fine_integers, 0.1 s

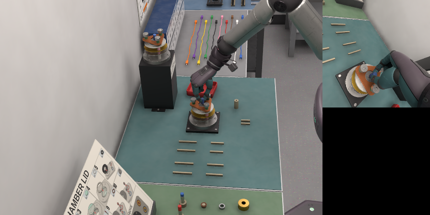R 573 -55 122, 2 1 -100, 83 56 2, 0, tips 15 38 123, 16 55 124, 6 45 63, -10 42 56, -22 42 51. Base. Camera 308 1378 1180, 23 -77 -60, -97 -23 -8
57291,-5488,12230,14699,27654,315,0,1516,3814,12350,1635,5465,12424,613,4535,6297,-971,4225,5597,-2205,4190,5062,0,0,0

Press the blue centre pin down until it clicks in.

57257,-5428,11559,14706,27671,286,0,1711,5668,11592,1902,3870,11725,608,4505,6333,-977,4234,5587,-2191,4191,5053,-13,14,1
